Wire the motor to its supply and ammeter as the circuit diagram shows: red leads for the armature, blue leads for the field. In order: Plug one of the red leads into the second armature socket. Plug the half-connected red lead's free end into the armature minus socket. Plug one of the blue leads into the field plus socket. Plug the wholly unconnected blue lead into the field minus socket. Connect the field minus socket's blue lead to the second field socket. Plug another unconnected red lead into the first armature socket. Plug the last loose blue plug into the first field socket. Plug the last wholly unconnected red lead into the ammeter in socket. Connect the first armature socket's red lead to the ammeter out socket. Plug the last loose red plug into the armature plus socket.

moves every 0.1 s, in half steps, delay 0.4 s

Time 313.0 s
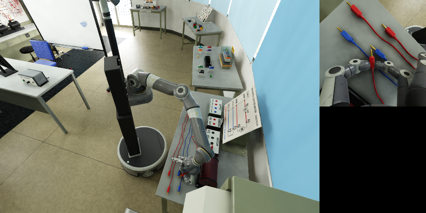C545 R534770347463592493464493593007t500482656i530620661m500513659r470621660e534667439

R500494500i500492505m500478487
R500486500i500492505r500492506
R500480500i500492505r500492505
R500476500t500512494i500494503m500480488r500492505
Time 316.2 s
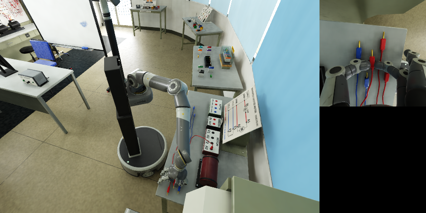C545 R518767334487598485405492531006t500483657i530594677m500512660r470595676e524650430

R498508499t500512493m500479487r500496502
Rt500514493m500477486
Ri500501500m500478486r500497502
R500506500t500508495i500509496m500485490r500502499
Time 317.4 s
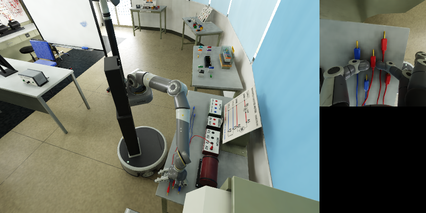C545 R518769334487598485405492530018t500478657i530621660m500520660r470615665e524651429

R500500500t500498501i500503497
R500492500t500499501i500503497
R502482501496500503500t500500501i500503497
R502478501487500504500t500501500i500504496
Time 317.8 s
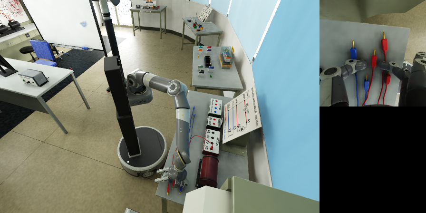C545 R518769334487598485405492530030t500471658i530619662m500525660r470624657e524651429

R501478503478500507500t500503499
R499480502477500509500t500503499i500506495
R497482501480502508500t500503499
R498488499488502505500
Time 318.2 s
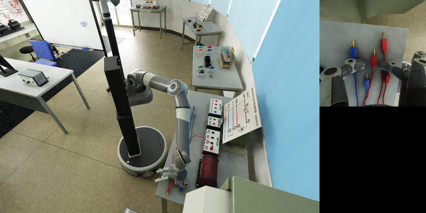C545 R518767334487598484405492530031t500470659i530616664m500524660r470624657e525650430

R500494500494500503500i500505496
Ri500505496
Ri500505496
R502500501i500504496
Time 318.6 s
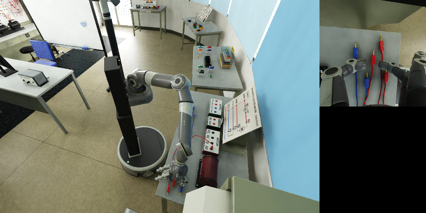C545 R518763334482594469406493532028t500473658i530617664m500524660r470624657e531648440

Ri500503497
hold
hold
hold
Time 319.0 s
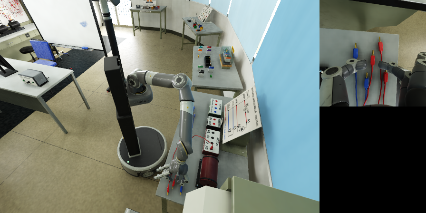C545 R518762334481592467406492532027t500474658i530622660m500524660r470624657e533648442

hold
R498500499
hold
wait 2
R495500502500488500500t500499500m500501500
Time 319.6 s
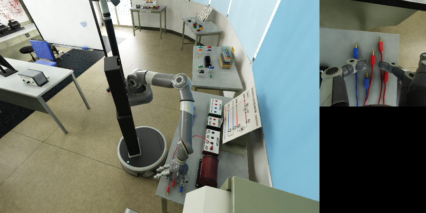C545 R518762334481592467406492532027t500474658i530625657m500524660r470624657e533649442

R495500502500476500500
R495498502500472500500
R497498501500472500500
R499500502500472500500
R498500504500472500500
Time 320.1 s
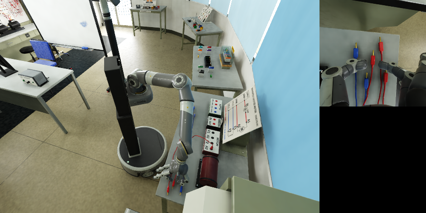C545 R518762334482592466405492529027t500474658i530625657m500524660r470624657e532647442

R496500503501476498500
R497498501501478498500
R497500501500486500500
R498498499500494500500
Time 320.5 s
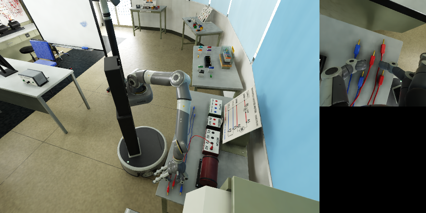C545 R517762334490592463401492507029t500473658i530625657m500525660r470624657e528641439

hold
R498500499
hold
hold
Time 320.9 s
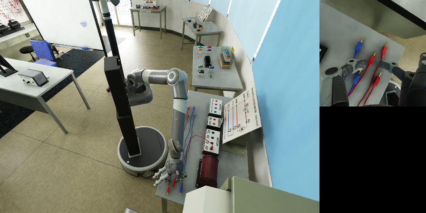C545 R517762334496592462401492491029t500473658i530625657m500525660r470624657e523635436

hold
R502512501
R504526502
R502530501
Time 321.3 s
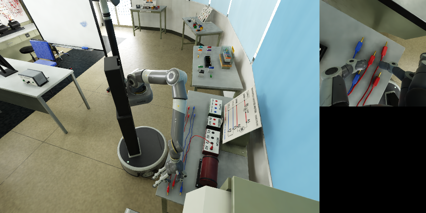C545 R517762334496592462401492490029t500473658i530625657m500525660r470624657e523635435

R502524501
R502518501
R502514501
hold
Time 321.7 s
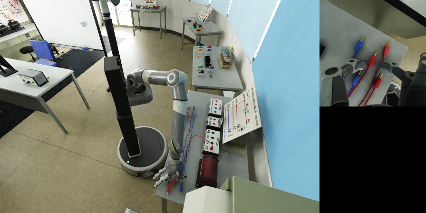C545 R517766334496593462401492490029t500473658i530625657m500525660r470624657e523636435

R499506502
R499506502500500500500t500499501
R497504501
Rt500498502
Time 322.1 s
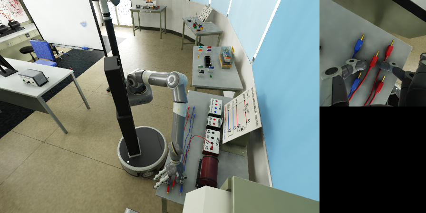C545 R517769334496592462401492490028t500473657i530625657m500525660r470624657e523639433

hold
Rt500503501m500496500
Rt500504501m500495500
Rt500504501m500495500
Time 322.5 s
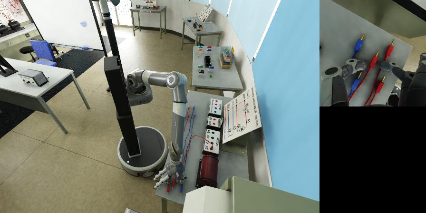C545 R517769334497592462401493490028t500473657i530625657m500525660r470624657e523639433

Rt500503501m500495500
Rt500503500m500495500
Rm500495500
Rt500503500m500495500
